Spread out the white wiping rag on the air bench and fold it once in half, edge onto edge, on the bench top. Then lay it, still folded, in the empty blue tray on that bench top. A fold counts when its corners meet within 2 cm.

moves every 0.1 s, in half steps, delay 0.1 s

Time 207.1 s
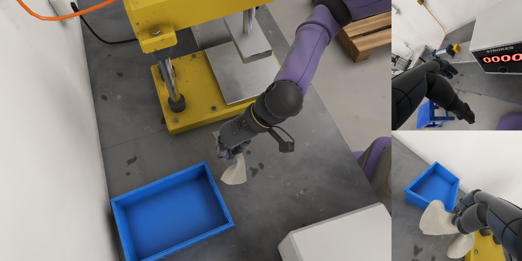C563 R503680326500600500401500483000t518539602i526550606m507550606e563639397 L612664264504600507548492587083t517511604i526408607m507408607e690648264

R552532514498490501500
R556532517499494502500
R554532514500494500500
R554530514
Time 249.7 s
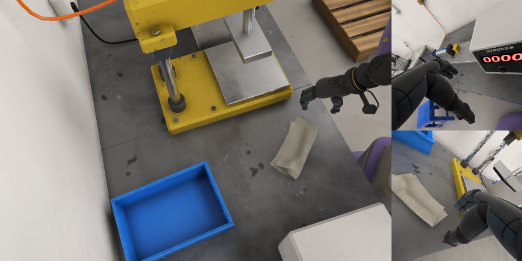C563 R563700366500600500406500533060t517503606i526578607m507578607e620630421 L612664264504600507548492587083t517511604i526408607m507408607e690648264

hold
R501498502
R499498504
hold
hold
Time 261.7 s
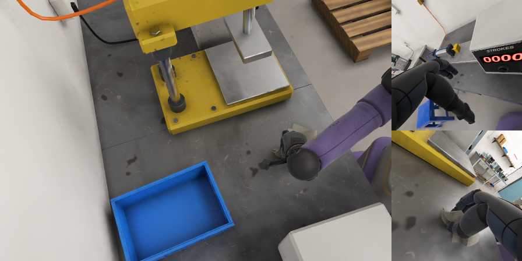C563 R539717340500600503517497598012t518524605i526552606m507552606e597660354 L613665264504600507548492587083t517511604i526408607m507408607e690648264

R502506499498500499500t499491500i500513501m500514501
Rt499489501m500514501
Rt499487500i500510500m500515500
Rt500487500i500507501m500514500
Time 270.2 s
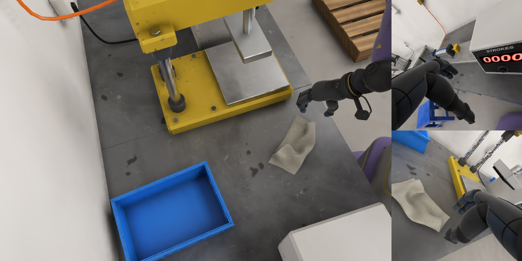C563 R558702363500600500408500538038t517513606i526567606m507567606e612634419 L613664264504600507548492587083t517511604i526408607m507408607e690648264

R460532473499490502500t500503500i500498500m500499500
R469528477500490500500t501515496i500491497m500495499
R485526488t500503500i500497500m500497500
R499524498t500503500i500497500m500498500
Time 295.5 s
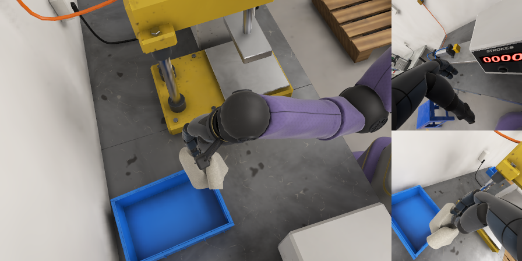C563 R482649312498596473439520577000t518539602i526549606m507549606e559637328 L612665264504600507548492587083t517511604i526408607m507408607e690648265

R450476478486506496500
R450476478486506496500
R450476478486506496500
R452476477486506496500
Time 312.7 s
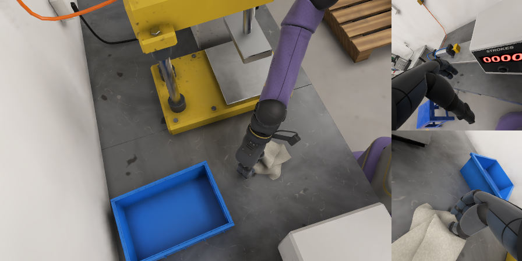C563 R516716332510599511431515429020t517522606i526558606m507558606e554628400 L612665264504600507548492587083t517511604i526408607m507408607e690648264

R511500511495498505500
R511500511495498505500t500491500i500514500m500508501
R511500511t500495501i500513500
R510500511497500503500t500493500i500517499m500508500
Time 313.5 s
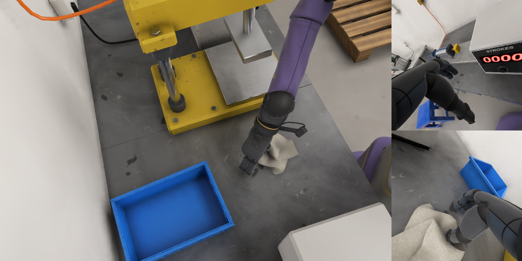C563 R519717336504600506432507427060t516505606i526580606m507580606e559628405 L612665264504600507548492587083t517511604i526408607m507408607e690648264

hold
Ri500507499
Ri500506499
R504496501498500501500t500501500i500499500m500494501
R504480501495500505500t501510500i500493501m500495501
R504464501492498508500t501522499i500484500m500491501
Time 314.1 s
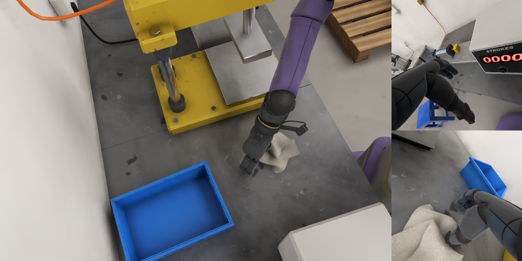C563 R519716336503600504432506427062t516503606i526581606m507581606e560628407 L612665264504600507548492587083t517511604i526408607m507408607e690648264

R505470503492494506500t502533494i500476497m500487499
R507484504495494503500t500501500i500495500m500495500
R507494504499494502500t500498501i500497500m500498500
R509498506500494500500t499490502i500497501m500497501
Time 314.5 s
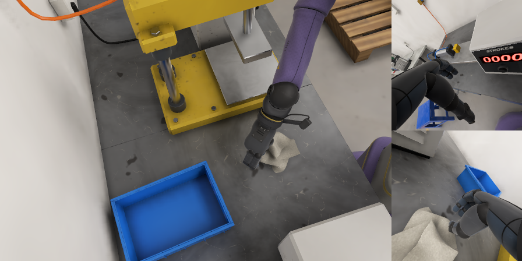C563 R520711336500600500435500424028t517524604i526568606m507568606e561625410 L612665264504600507548492587083t517511604i526408607m507408607e690648264

R511498507500494500500t500505499i500493499m500496500
R510496509500494500500t500502500i500496500m500496500
R510496509500492500500i500495500m500495500
R510498509500492500500t500501501i500495500m500495500
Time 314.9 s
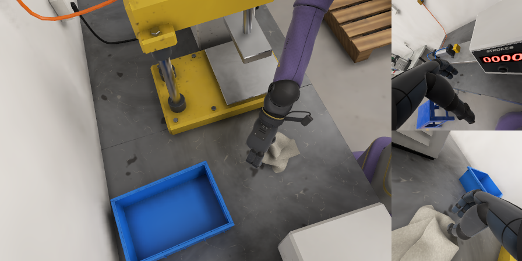C563 R521711338500600500439500421025t517523605i526563606m507563606e560623411 L612665264504600507548492587083t517511604i526408607m507408607e690648264

R508498508500494500500t500502500i500495500m500495500
R509498506500494500500t500503500i500495500m500495500
Rt500503500i500495500m500495500
R504498501502500501500t500508498i500495498m500497499
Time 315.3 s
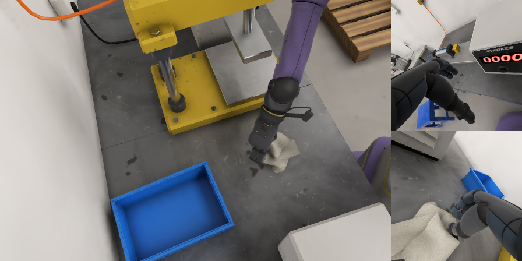C563 R523712339500600500443500418017t517524605i526557606m507557606e559621411 L612665264504600507548492587083t517511604i526408607m507408607e690648264

R502510501507500496500t500502500i500498500m500498500
R502520501512500493500t501511497i500492497m500496499
R500520500512500493500t500497501i500501501m500501501
R502516501508500494500t499497501i500501501m500501501
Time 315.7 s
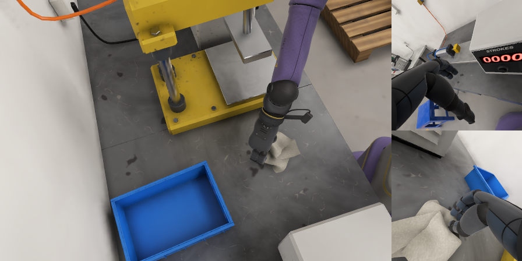C563 R523715339503600506443507418004t518532604i526551605m507551605e555621408 L612665264504600507548492587083t517511604i526408607m507408607e690648264

R501508502505500497500t499494501
R503500503502500499500t499497501
Rt499497501i500502501m500502501
hold
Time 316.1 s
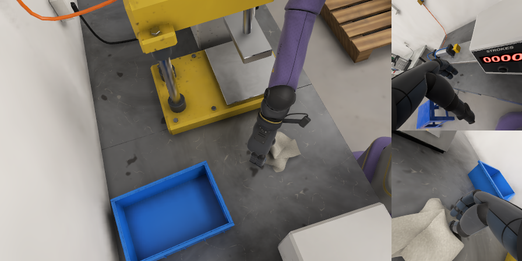C563 R523716339506599509443511419010t517527605i526553606m507553606e554621406 L612664264504600507548492587083t517511604i526408607m507408607e690648264

R503502503i500502501m500502501
Ri500503501m500503501
R503502503505500497500
R503502505507500496500t500494500i500508501m500508501
R505502505502500499500t500493500i500509501m500509501
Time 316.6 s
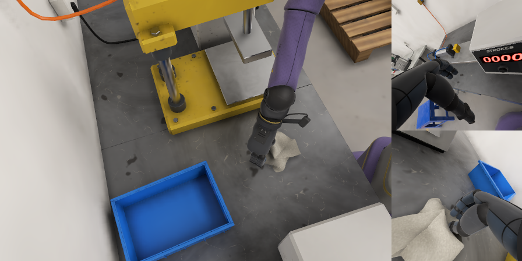C563 R523716339507599511443513419012t517526606i526553606m507553606e552620405 L612665264504600507548492587083t517511604i526408607m507408607e690648264

R505502505498500501500t500493500i500510501m500510501
R505502505495502503500t500494499i500513500m500513500
R505504505495502505500i500512500m500512500
R507504506t500494500i500515500m500515500
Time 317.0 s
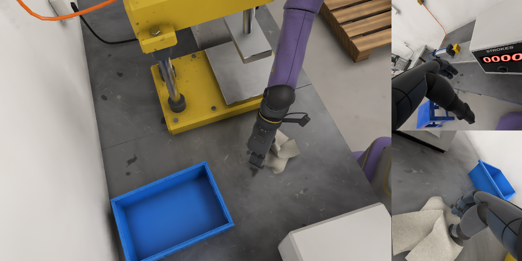C563 R523716340506599509443511419030t516518605i526563606m507563606e554621407 L612665264504600507548492587083t517511604i526408607m507408607e690648264

R507502506497500503500t500494500i500513500m500513500
Rt500492501i500515500m500515500
R505502503499500502500t500493500i500512499m500512499
R505502505499500502500t500492500i500512499m500512499
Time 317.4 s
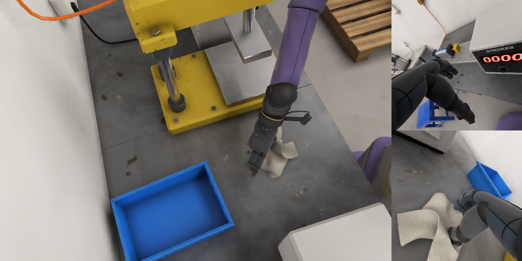C563 R523716340504600506442507419052t516510606i526578605m507578605e556622408 L612665264504600507548492587083t517511604i526408607m507408607e690648264

R507502506498500501500t500492499i500510499m500510499
Rt500492500i500509500m500509500
R505500503t500491500i500508500m500508500
R505500503500500500500t500492500i500507500m500507500
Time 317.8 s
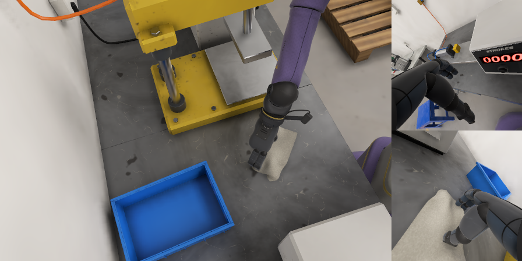C563 R524717341503600504442505418073t516501606i526590605m507590605e558623409 L612664264504600507548492587083t517511604i526408607m507408607e690648264

Ri500504500m500504500
R503500503500500500500i500501501m500501501
Ri500498501m500498501
Ri500496502m500496502
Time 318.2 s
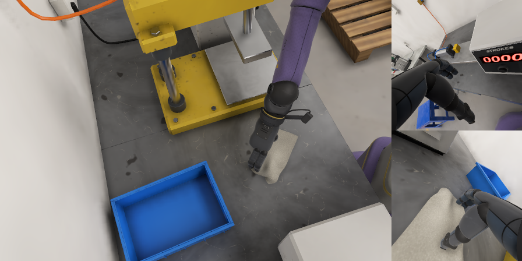C563 R524716341502600504443504418083t516494605i526594605m507594605e558623409 L612665264504600507548492587083t517511604i526408607m507408607e690648264

Ri500495501m500495501
Ri500494501m500494501
Ri500493501m500493501
Ri500494501m500493501
Ri500494501m500494501
hold
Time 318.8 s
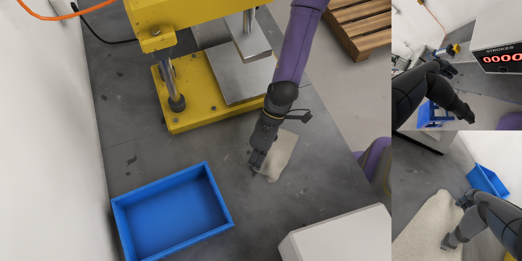C563 R524716341502600503442504418076t516494605i526586606m507586606e558623409 L612665264504600507548492587083t517511604i526408607m507408607e690648264

hold
R505504505499500502500
R505506505497500503500
R506506508495500505500
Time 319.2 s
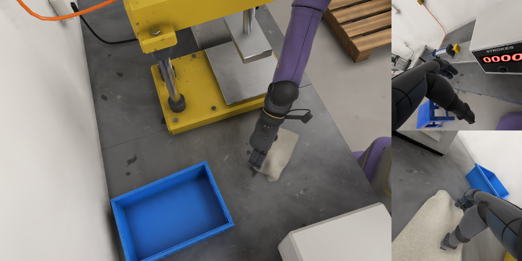C563 R524717340501600501442501418075t516494605i526585607m507585607e560624410 L612665264504600507548492587083t517511604i526408607m507408607e690648264

R508506510495500505500
R512506518
R516506525t501500500m500501500
R518506527i500500501
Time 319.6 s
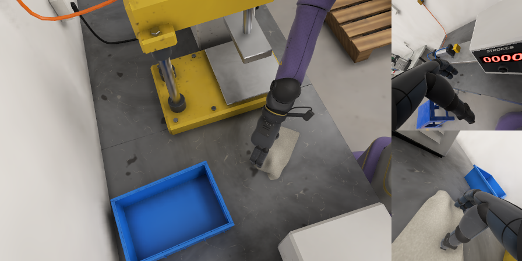C563 R525717343499600499443498418074t516494605i526584607m507584607e563624412 L612665264504600507548492587083t517511604i526408607m507408607e690648264

R520506528i500501501m500502500
R519506530
R519506530i500499500
Ri500499500m500500499
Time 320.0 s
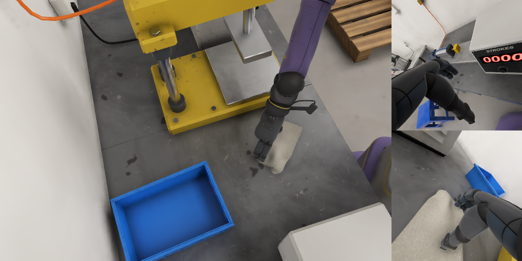C563 R528717348498600499443498418076t516495605i526586607m507586607e566623416 L612665264504600507548492587083t517511604i526408607m507408607e690648264

R508506510
Rt502500501
hold
R505506505
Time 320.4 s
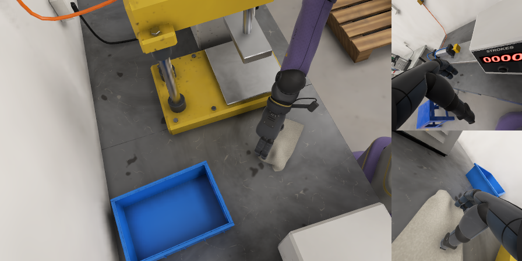C563 R528717348499600499443499418076t517494606i526586607m507586607e566623416 L612665264504600507548492587083t517511604i526408607m507408607e690648264

R505506495
R505506483t501501500
R506506470
R503506464t502504501m500501500
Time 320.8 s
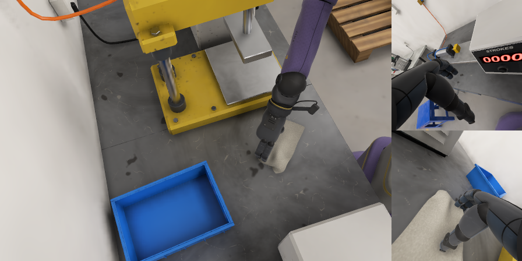C563 R528717344499600499443499418078t516492605i526585606m507585606e566625414 L612664264504600507548492587083t517511604i526408607m507408607e690648264

R503506464
R503506464t502505502i500501500
R503506464t503506502
R504504468
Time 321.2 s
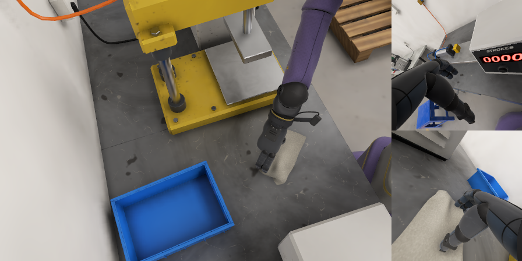C563 R528717336498600499443499418078t516492605i526585607m507585607e565629410 L612664264504600507548492587083t517511604i526408607m507408607e690648264

R505500483t503507502
R504490493t501508501i500494500m500494500
R503460495t500511500i500488500m500488500e493480513
R506434491498504501500i500488500m500488500e492470521
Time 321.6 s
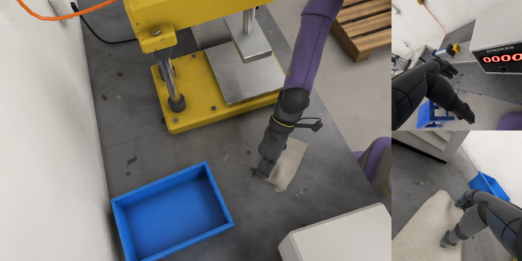C563 R528713333499600499442499418063t518501607i526580607m507580607e564628410 L612665264504600507548492587083t517511604i526408607m507408607e690648264

R508446492500518500500t499507499i500489500m500489500
R506472491500532500500t499508499i500495500m500495500
R506486487500536500500t500503500i500496500m500496500
R506488485500536500500t500504500
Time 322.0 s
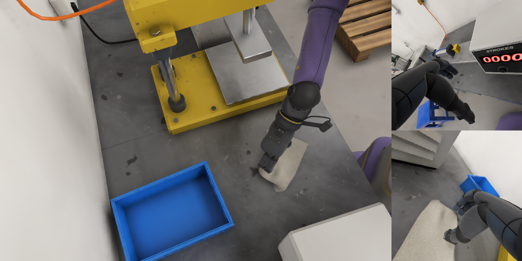C563 R529706331499600500428499431045t517509606i526570607m507570607e571632411 L612664264504600507548492587083t517511604i526408607m507408607e690648264

R506490485500536500500t501513499i500490498m500494499
R506492485500538500500t500502500i500499500m500499500
R507492483500538500500i500502500m500502500
R507492483500536500500
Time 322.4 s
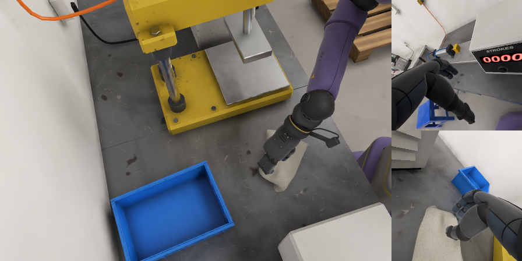C563 R530704327500600500411500454038t517514606i526567606m507567606e582643405 L612665264504600507548492587083t517511604i526408607m507408607e690648264

R507490483499536502500
R508490484500536500500
R508492484500536500500
R507492483500534500500
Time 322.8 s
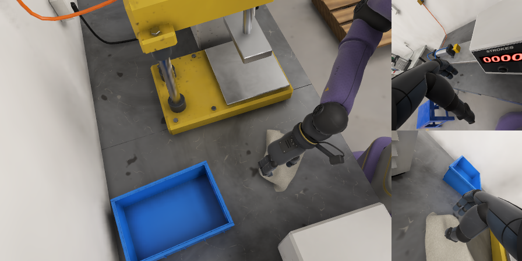C563 R531703323500600500402500480042t517512606i526569606m507569606e590651395 L612664264504600507548492587083t517511604i526408607m507408607e690648264

R504494491500522500500
hold
hold
R505520483
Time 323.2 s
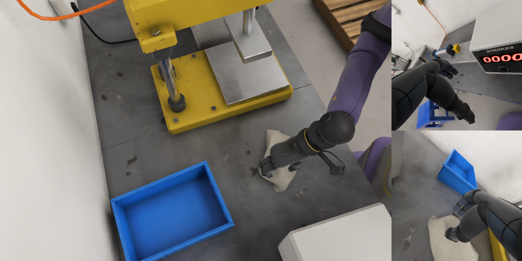C563 R531702322500600500400500490042t517512606i526569606m507569606e592654391 L612664264504600507548492587083t517511604i526408607m507408607e690648264

R505542464502498501500e493512465
R505546466
R503542480500498500500
R504536493
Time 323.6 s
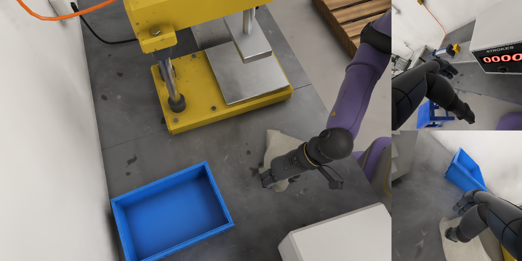C563 R532712315500600501401500489042t517512606i526569606m507569606e592656384 L612665264504600507548492587083t517511604i526408607m507408607e690648264

R504530499
R502516501
R502504501
hold
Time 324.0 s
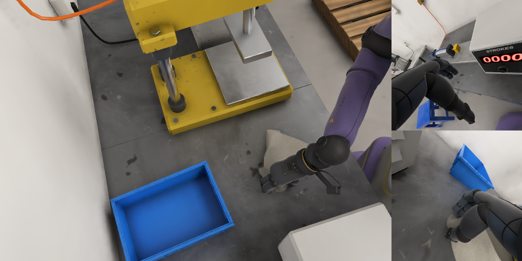C563 R532717315500600500401500489042t516511606i526569606m507569606e592657382 L612665264504600507548492587083t517511604i526408607m507408607e690648265

Rt500505500i500495500m500495500
hold
Rt500505500i500495500m500495500
Rt501505500i500495500m500495500
Ri500495500m500495500
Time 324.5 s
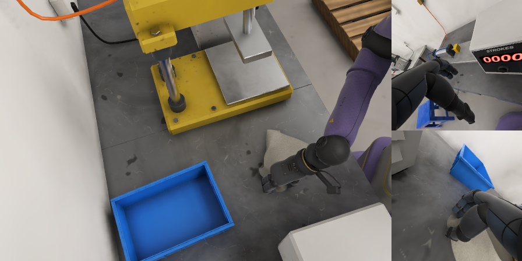C563 R532717315500600500401500489034t516514606i526563606m507563606e592657382 L612665264504600507548492587083t517511604i526408607m507408607e690648265

Rt501505500i500495500m500495500
Rt500505500i500495500m500495500
Rt500506500i500495500m500495500
Rt500506500i500495500m500495500
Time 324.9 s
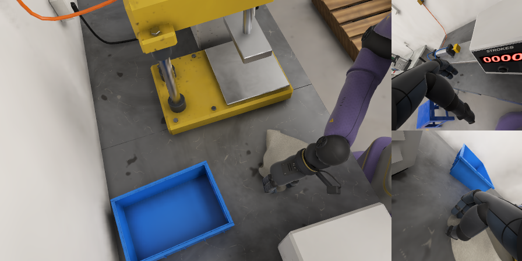C563 R532717315500600500401500489025t516517606i526557606m507557606e592657382 L612665264504600507548492587083t517511604i526408607m507408607e690648265

Rt500507499i500495500m500495500
Rt500507499i500495500m500495500
Rt500507499i500495500m500495500
Ri500495500m500495500
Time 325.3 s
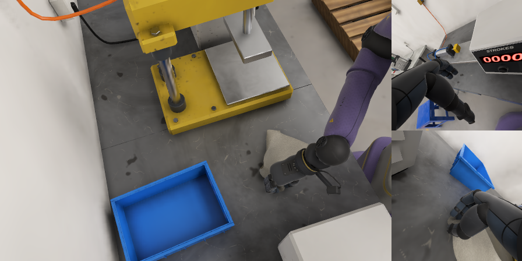C563 R532717315500600500401500489012t516523605i526551606m507551606e592657382 L612665264504600507548492587083t517511604i526408607m507408607e690648265

Rt500505500i500495500m500495500
Rt500504500i500495500m500495500
Rt500505500i500495500m500495500
Rt501506500i500495500m500495500
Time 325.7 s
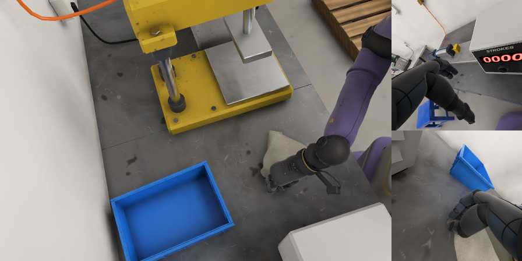C563 R532717315500600500401500489004t516525606i526545607m507545607e592657382 L612665264504600507548492587083t517511604i526408607m507408607e690648265

Rt501507500i500495500m500495500
Rt501508499
Rt501511497i500494497m500496498
Rt503526490i500483490m500490494
Rt505538480i500475482m500484491
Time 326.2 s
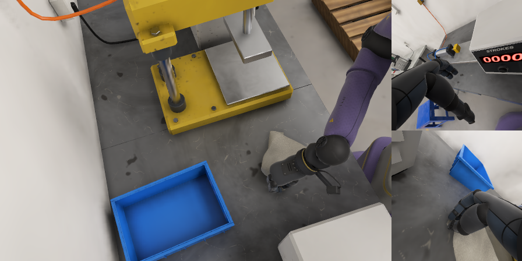C563 R532716315500600500401500489000t516528606i526543608m507543608e592657382 L612665264504600507548492587083t517511604i526408607m507408607e690648265

Rt507541476i500473480m500483490
hold
hold
hold
R501476504
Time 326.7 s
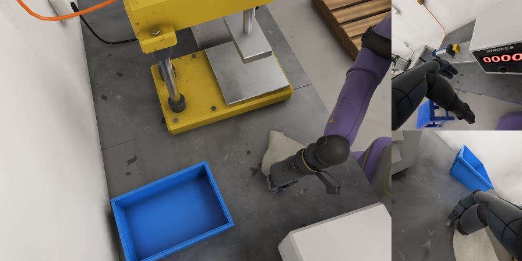C563 R532716315500600500401500489000t516530606i526542607m507542607e592657382 L612665264504600507548492587083t517511604i526408607m507408607e690648265

R496452507
R491442510
R491442512t504536478
R488444515
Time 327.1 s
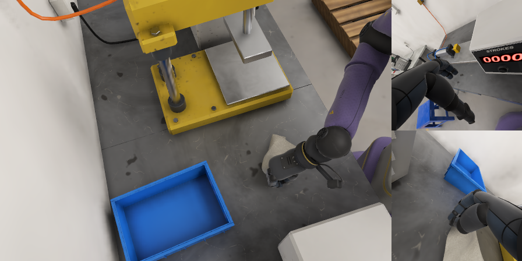C563 R530706317500600500401500489000t519534605i526540606m507540606e591655386 L612665264504600507548492587083t517511604i526408607m507408607e690648265

R483446518e478488521
R480450520e474486520
R477450523
R477452525
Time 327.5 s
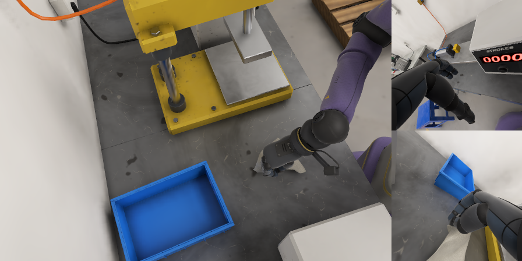C563 R525695321500600500401500489000t519534605i526540606m507540606e586652390 L612664264504600507548492587083t517511604i526408607m507408607e690648265

R477456523
R486472513
R497490505
hold
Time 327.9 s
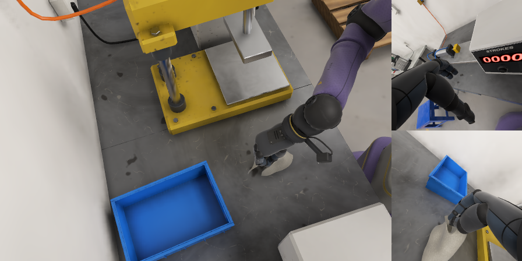C563 R522689324500600500401500489000t519534605i526540606m507540606e583651393 L612665264504600507548492587083t517511604i526408607m507408607e690648265

hold
hold
hold
hold
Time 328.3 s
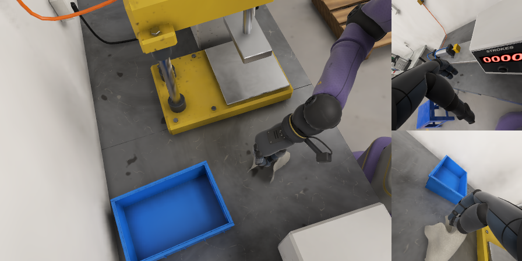C563 R522689324500600500401500489000t519534605i526540606m507540606e583651393 L612665264504600507548492587083t517511604i526408607m507408607e690648265

hold
hold
hold
hold
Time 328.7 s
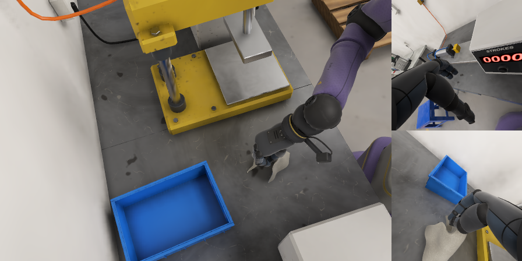C563 R522689324500600500401500489000t519534605i526540606m507540606e583651393 L612665264504600507548492587083t517511604i526408607m507408607e690648265

hold
hold
hold
hold
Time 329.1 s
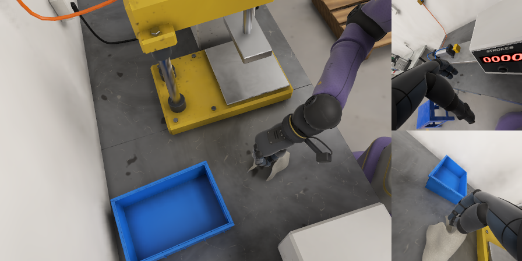C563 R522689324500600500401500489000t519534605i526540606m507540606e584651393 L612665264504600507548492587083t517511604i526408607m507408607e690648265

hold
hold
hold
hold
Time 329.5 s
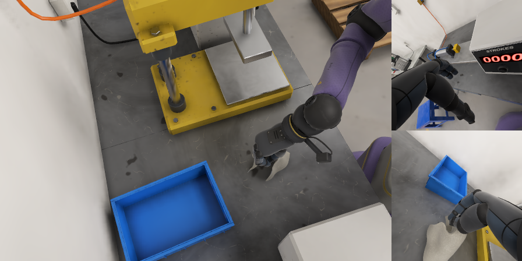C563 R522689324500600500401500489000t519534605i526540606m507540606e584651393 L612665264504600507548492587083t517511604i526408607m507408607e690648265

R502496501
hold
hold
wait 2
R514500543500494500500t503532481i500478483m500488492
